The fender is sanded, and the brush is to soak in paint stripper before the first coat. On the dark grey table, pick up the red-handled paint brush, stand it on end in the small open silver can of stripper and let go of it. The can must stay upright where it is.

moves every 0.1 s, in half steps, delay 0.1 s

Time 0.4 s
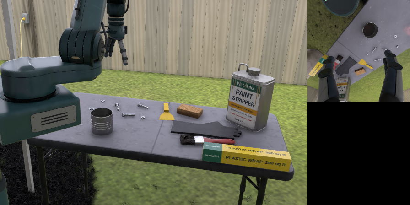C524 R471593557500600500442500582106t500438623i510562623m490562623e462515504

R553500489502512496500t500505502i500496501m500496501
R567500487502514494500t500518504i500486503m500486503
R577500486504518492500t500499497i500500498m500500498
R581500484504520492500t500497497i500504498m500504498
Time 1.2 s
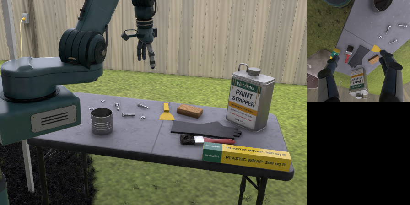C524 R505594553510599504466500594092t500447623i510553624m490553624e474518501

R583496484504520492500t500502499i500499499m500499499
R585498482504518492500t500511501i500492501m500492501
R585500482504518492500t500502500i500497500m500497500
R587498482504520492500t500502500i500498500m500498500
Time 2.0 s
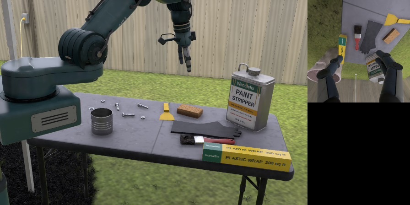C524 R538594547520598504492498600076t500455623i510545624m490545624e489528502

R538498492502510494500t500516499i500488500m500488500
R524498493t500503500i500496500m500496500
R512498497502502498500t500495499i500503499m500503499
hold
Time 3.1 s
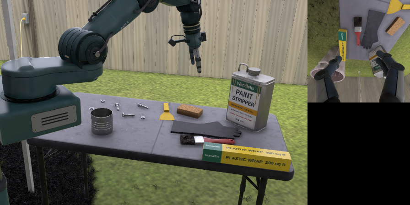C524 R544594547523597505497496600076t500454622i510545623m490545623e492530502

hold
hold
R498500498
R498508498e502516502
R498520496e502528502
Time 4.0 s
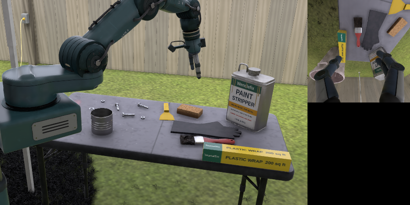C524 R544602546523597505497496600076t500454622i510545623m490545623e492539502

R498554496e504552502
R498548498e502550502
R498542498e502548502
R498542498e502546502
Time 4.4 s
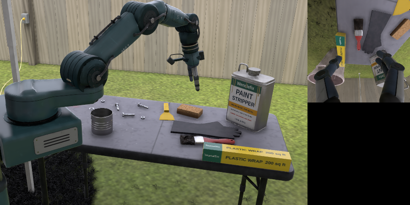C524 R544615546523597505497496600076t500454622i510545623m490545623e492550502

R500540496e502544502
R500540496e502546502
R498542496e502548502
R498546498e502550502
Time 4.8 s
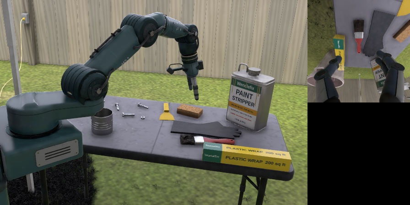C524 R544623546522597505497496600076t500454622i510545623m490545623e492559502

R500546498e502548504
R500542496e502546502
R498540496e500546502
R498542496e500548502
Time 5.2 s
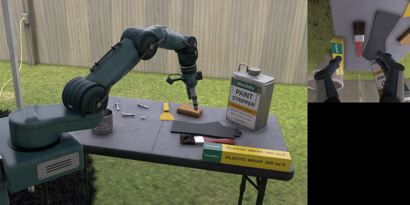C524 R544633546523597505497496600076t500454622i510545623m490545623e492569502

R498544498e502550502
R498544498e502550502
R500544498e502548502
R500540498e502546502
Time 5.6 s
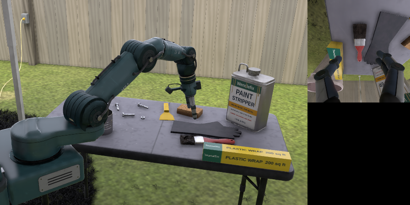C524 R544642546522597505497496600076t500454622i510545623m490545623e492579502

R500534498e500544502
R498524496e500536502
R498512496e502522500
Re502506502
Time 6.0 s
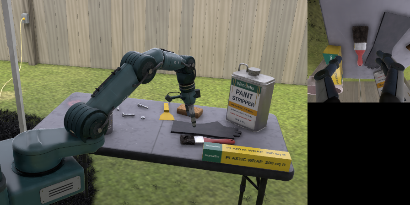C524 R544649546522597505497496600076t500454622i510545623m490545623e492585502

hold
hold
hold
R500504498
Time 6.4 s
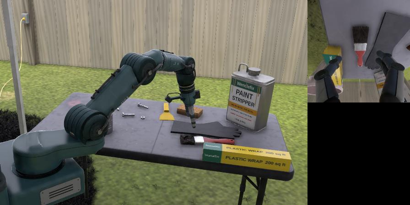C524 R544649546522597505497496600076t500454622i510545623m490545623e492585502

R502508498i500499500m500499500
R506514500
R510520500500502500500t500501500
R510528500
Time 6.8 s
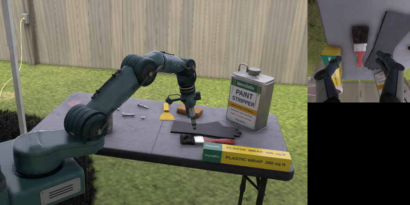C524 R545652547522597504497496600075t500455622i510544623m490544623e493587503

R512534501500502502500i500499500m500499500
R512538503t500505500i500495500m500495500
R514540503t500502500i500498500m500498500
R516540503500502500500t500507500i500494500m500494500
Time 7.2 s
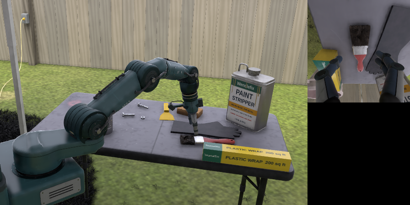C524 R549661548521598504498497600069t500458622i510541623m490541623e495594506

R516540503t500501500i500500501m500500501
R514538505500502502500t500499500
R512536503t500498500i500501500m500501500
R512530501
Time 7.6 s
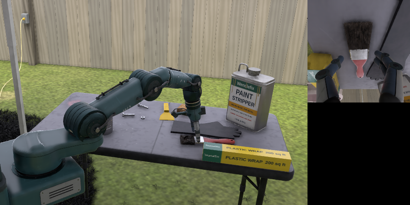C524 R552670549520598503500497600068t500458622i510541623m490541623e498603509

R508522500
R506516498
R502510498
hold
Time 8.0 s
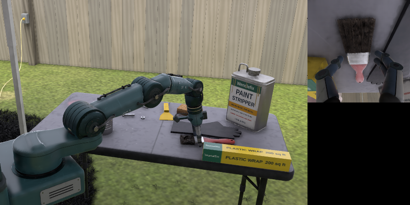C524 R553673549520598503500497600068t500458622i510541623m490541623e498608510

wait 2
Rt500505500i500495500m500495500
hold
Ri500495500m500495500
Rt500503500i500495500m500495500
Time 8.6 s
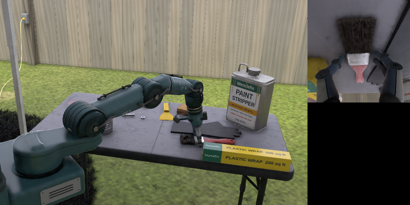C524 R553673549520598503500497600060t500462622i510537623m490536623e498608510

Ri500495500m500495500
Rt500497500i500495500m500495500
Ri500495500m500495500
Ri500495500m500495500
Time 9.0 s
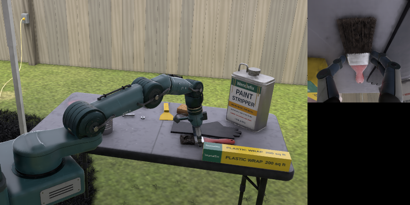C524 R553673549520598503500497600055t500462622i510532623m490532623e498608510

Ri500495500m500495500
Ri500495500m500495500
Ri500495500m500495500
Ri500495500m500495500
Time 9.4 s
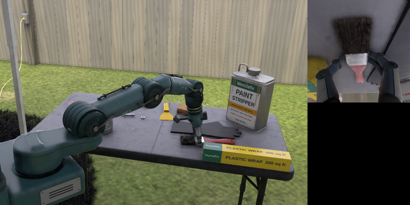C524 R553673549520598503500497600052t500460622i510527623m490527623e498608510

Ri500495500m500495500
Ri500495500m500495500
Ri500495500m500499500
Rt500502500i500499500m500499500
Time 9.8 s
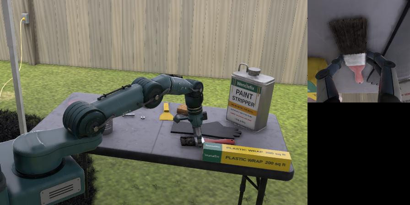C524 R553673549520598503500497600049t500459622i510521623m490523623e498608510

Rt500508500i500497499m500497499
Rt500513499i500494498m500493498
Rt500515499i500492498m500491498
Rt500513499i500491498
Rt500513499i500490497m500489497
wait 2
R494498498
R490496498
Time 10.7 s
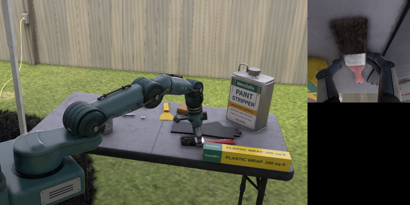C524 R553673549520598503500497600046t500462622i510522623m490522623e498608510

R482496497
R474496499
R464494498
R456494500
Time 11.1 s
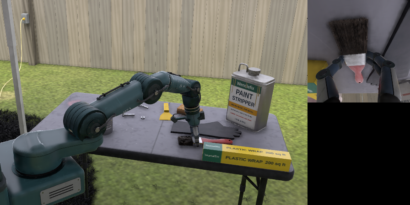C524 R548672549520598503500497600046t500462622i510522623m490522623e496601509

R448494499
R444494501
R442496501
R444500501e478480497
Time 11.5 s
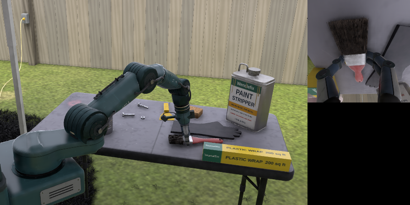C524 R538672550521598503500497600046t500462622i510522623m490522623e491592508

R444500501
R446500499
R448500499
R454502500
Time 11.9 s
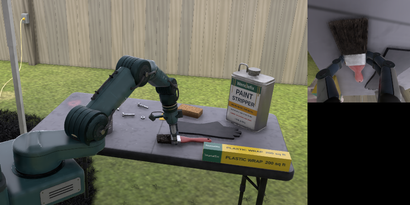C524 R526672550521598503500497600046t500462622i510522623m490522623e486587507

R462502500
R472500499
R480500499
R488502497
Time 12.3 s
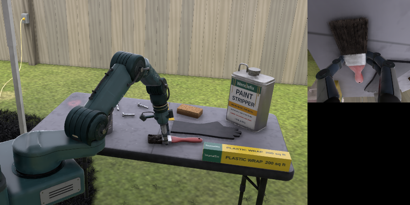C524 R519673551521598503500497600046t500462622i510522623m490522623e483585507

R494500500
hold
hold
hold
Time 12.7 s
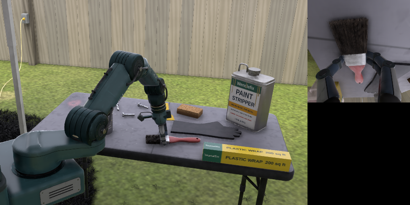C524 R518673551520598503500497600048t500460622i510522623m490523623e482585507

Rt500507500i500495499m500495499
Rt500500499i500499500m500499500
Rt500498500i500502500m500502500
Rt500497500i500503500m500503500
Rt500497501i500504500m500504500
Rt500493500i500512500m500512500
Rt500495500i500515500m500515500
Rt500499500i500513500
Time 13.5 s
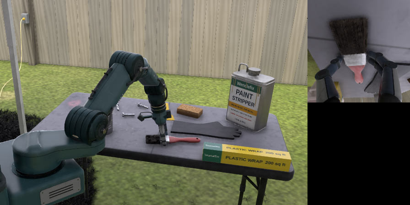C524 R518673551520598503500497600067t500454622i510534623m490535623e482585507

Rt500504500
Rt500506500
Rm500501500
hold
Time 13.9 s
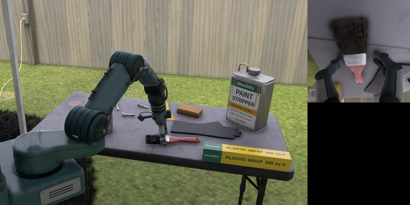C524 R518673551520598503500497600066t500459622i510539623m490540623e482585507

hold
R502500496
R504500496500500502500
R510498494500500504500
R514498495500500506500
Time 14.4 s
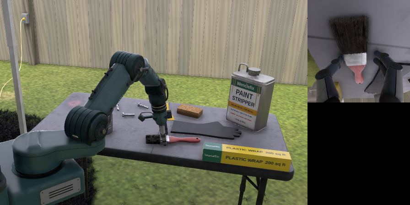C524 R519673551519598503500497600066t500459622i510539623m490540623e483586507

R522498493500500508500
R526498493500498508500t500499500
R528498491500498508500t500503500i500497500m500497500
R530498491498498510500
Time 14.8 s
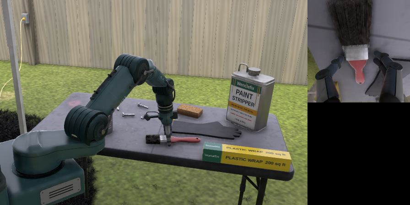C524 R524673550513599502499498600066t500459622i510539623m490539623e487588507

R530498493498498510500t500504500i500496500m500496500
R530500495500496510500i500498500m500498500
R532500498500498510500t500501500i500497500m500497500
R530500499500498510500t500504500i500495500m500495500
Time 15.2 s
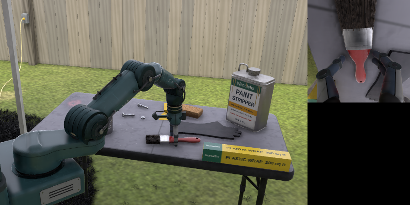C524 R531673549505600501497499600059t500463622i510536623m490536623e493594508

R524502499500498508500t500504500
R516502497500498504500t500505500i500495500m500495500
R512500497500498502500t500505500i500495500m500495500
R508500496500500502500t500505500
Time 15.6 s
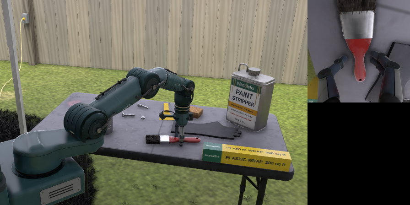C524 R535673549501600501496499600049t500468622i510531623m490531623e496600509

Rt500503500
Rt500507499i500494499m500494499
Rt500511497i500491498m500491498
Rt500500501i500499500m500499500
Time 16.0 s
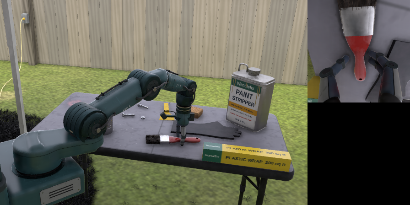C524 R535674549500600501496499600036t500475621i510525622m490525623e496601509

Rt500502501i500498501m500498501
Rt500502501i500497501m500497501
hold
Rt500505500i500495500m500495500
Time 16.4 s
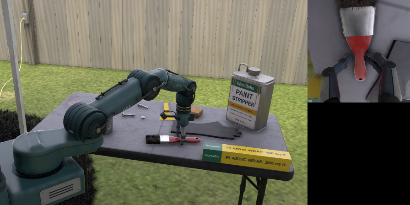C524 R535673549500600501496499600030t500478622i510522623m490522623e496601509

Rt500504500i500495500m500495500
Rt500504500i500495500m500495500
Rt500504500i500495500m500495500
Rt500504500i500495500m500495500
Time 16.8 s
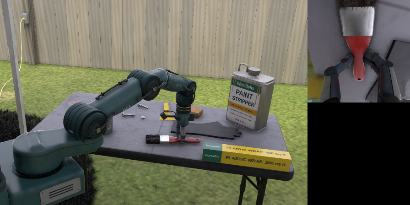C524 R535673549500600501496499600021t500482622i510518623m490517623e496601509

Rt500499500i500500499m500495500
Rt500504499i500496499m500497499
Rt500512496i500491497m500491497
Rt500520491i500486495m500487494
Rt500520491i500485495m500486494
Rt500520491i500485495m500484494
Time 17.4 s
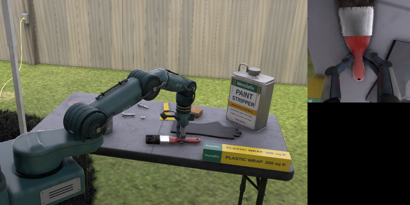C524 R535673549500600500496500600018t500484622i510516623m490515623e496601509

hold
hold
R498496498
R496490498
R494478498
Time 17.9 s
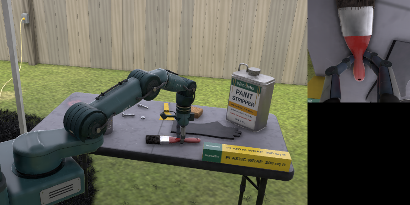C524 R535673549500600500496500600017t500484622i510516623m490515623e496600509

R492468500
R492462498
R490458498
R492458498
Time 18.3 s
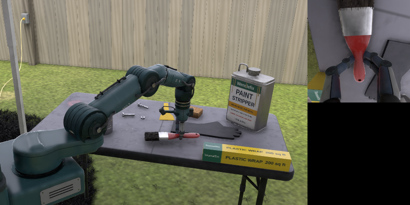C524 R534666549501600501496499600017t500484622i510516623m490515623e494595508

R492464500
R494476500
R496484500
hold
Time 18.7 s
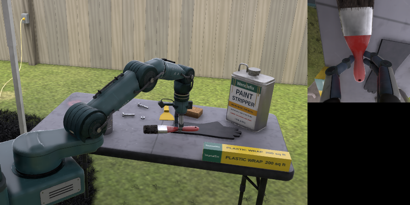C524 R532660550500600501496500600017t500484622i510516623m490515623e493593508

R498496498
hold
hold
R496494498
R492490498500500496500
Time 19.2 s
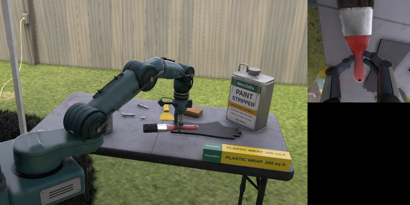C524 R532660550500600500496500600017t500484622i510516623m490515623e493592508

R484482497500500492500
R478474499500498490500
R472464503501498486500
R464456506501500482500
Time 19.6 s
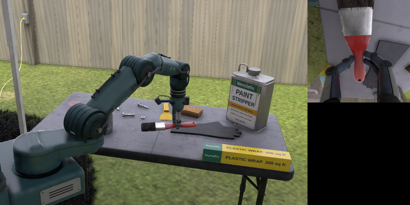C524 R528655550508600501495500600017t500484622i510516623m490515623e488585506

R456446506503500476500
R450440508503498472500
R441434509501498470500
R435432509502498468500
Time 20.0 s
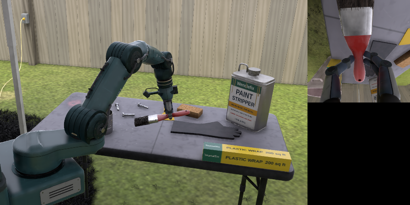C524 R520644552525597503494498600017t500484622i510516623m490515623e476573502

R433434511504498468500
R435440511504500468500
R435444511502500466500
R435448511502498466500
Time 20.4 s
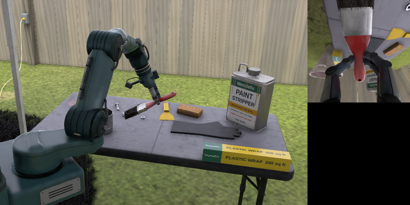C524 R506631555548588506493497600017t500484622i510516623m490515623e463565498

R437452511502498466500
R437456511502500466500
R435460513504500466500i500484494e461502510
R435464513504498466500
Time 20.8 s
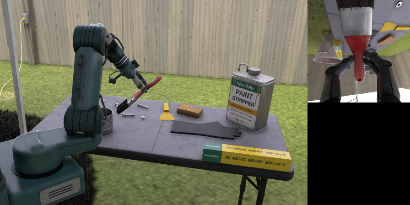C524 R493621558568573508491498600017t500484622i510516623m490516623e453563498

R435470509504498466500
R433476509502498466500
R435480509502500466500
R437482509502500466500
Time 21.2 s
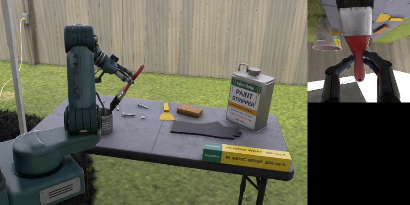C524 R479614560584553511489498599017t500484622i510516623m490516623e444565502

R437486509504498466500
R437490509504498466500
R437496509504500466500
R439500511502500466500
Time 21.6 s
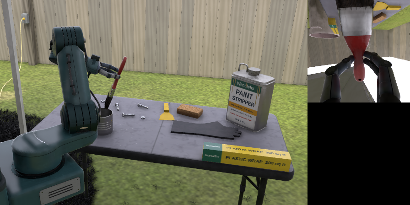C524 R465611563595528513487498599017t500484622i510516623m490516623e433569510

R443504509502498468500
R448506507503498470500
R456506506503498474500
R462504506503500478500
